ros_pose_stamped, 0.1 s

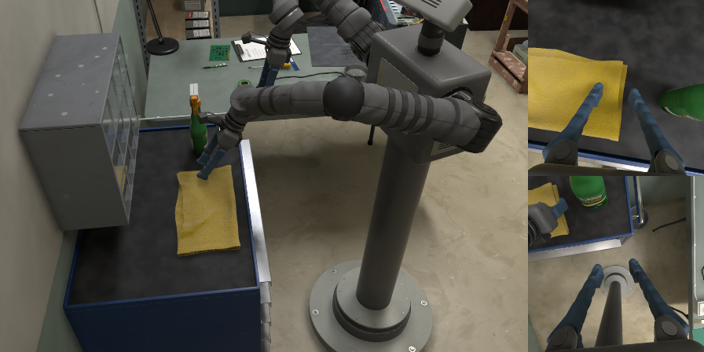R 408 -242 273, 25 -7 -97, -27 -96 0, 52. L 650 -128 136, 56 -8 -83, -25 -97 -8, 52. Camera 913 977 1116, -28 -69 -67, -92 38 0
right_pose: {position: {x: 0.4076, y: -0.2417, z: 0.2727}, orientation: {x: 0.982, y: -0.136, z: 0.128, w: 0.018}}
right_gripper: {position: 0.0522}
left_pose: {position: {x: 0.6499, y: -0.1279, z: 0.1360}, orientation: {x: 0.946, y: -0.131, z: 0.295, w: 0.001}}
left_gripper: {position: 0.0522}

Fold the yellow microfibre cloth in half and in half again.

right_pose: {position: {x: 0.4075, y: -0.2418, z: 0.2727}, orientation: {x: 0.982, y: -0.136, z: 0.128, w: 0.018}}
left_pose: {position: {x: 0.6499, y: -0.1278, z: 0.1280}, orientation: {x: 0.946, y: -0.135, z: 0.295, w: 0.002}}
left_gripper: {position: 0.0342}
